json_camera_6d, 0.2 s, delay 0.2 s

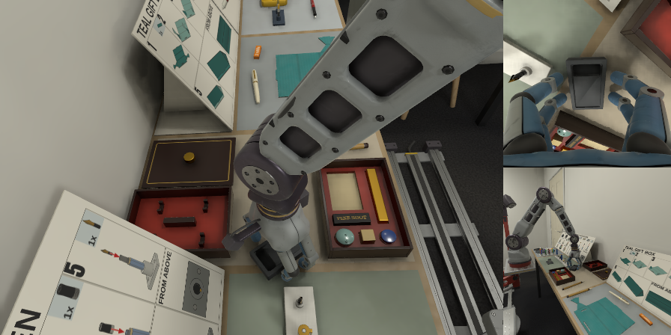R 48 141 577, 8 61 79, -57 -62 54, 70, tips 18 -43 147, 18 43 146, -18 43 147, -18 -42 146. Base. Camera 566, -8 -62 -78
{"arm": {"position": [0.048, 0.141, 0.577], "rotation": [-0.816, 0.493, -0.302, -0.573, -0.619, 0.538], "gripper": 0.070, "thumb": [0.018, -0.043, 0.147], "index": [0.018, 0.043, 0.146], "middle": [-0.018, 0.043, 0.147], "ring": [-0.018, -0.042, 0.146]}, "base": [0.000, 0.000, 0.000]}

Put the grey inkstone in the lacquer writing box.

{"arm": {"position": [0.049, 0.141, 0.577], "rotation": [-0.816, 0.493, -0.302, -0.573, -0.619, 0.537], "gripper": 0.054, "thumb": [0.018, -0.034, 0.147], "index": [0.018, 0.033, 0.146], "middle": [-0.018, 0.033, 0.147], "ring": [-0.018, -0.033, 0.146]}, "base": [0.000, 0.000, 0.000]}
